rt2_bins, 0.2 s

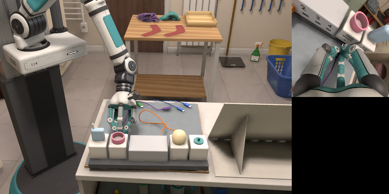R 639 49 911, 51 -51 -69, -83 -51 -22, 6, tips 0 -10 144, 9 -3 144, 6 8 144, -5 12 145, -12 -7 145. Base. Camera 1299 -414 1560, -64 56 -53, 67 75 0

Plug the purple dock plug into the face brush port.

0 128 128 128 128 128 128 255 128 128 128 128 128 128 128 128 128 128 128 128 128 128 128 128 128 128
